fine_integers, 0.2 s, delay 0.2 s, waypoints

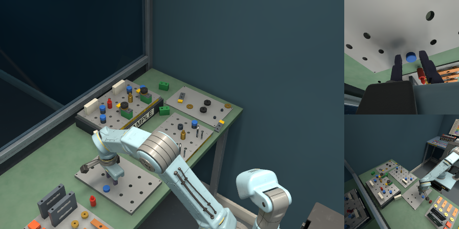R 583 10 920, 0 1 -100, -97 23 0, 35. Base. Camera -138 662 2070, 42 -63 -66, -81 -59 4
58262,1029,92043,-19420,24615,68,3462,0,0,0

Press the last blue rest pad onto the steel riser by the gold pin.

58426,3921,91412,-19503,24719,-156,3463,-1,-66,0
